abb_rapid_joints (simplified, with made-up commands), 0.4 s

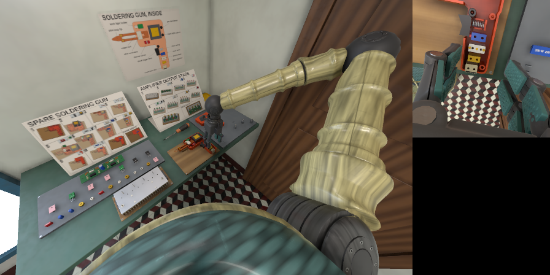R joints 131 58 36 129 -84 -63 -128, 561 -295 884, 1 0 -100, 14 -99 0, 61. Torso joints 606. Base. Head -27 47. Camera 121 -36 1454, 61 -30 -73, -45 -89 0
MoveAbsJ [131.0,57.8,35.7,129.1,-84.5,-63.4,-128.0], v10, fine, tool0;
g_MoveTo 61.3;
Set_torso [606.1];
Set_base [0.0,0.0,0.0];
Set_head [-26.5,46.9];

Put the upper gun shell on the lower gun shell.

MoveAbsJ [128.3,52.9,37.0,116.0,-77.6,-62.5,-108.9], v300, fine, tool0;
g_MoveTo 88.3;
Set_base [-0.1,0.0,0.0];
Set_head [-26.4,46.9];
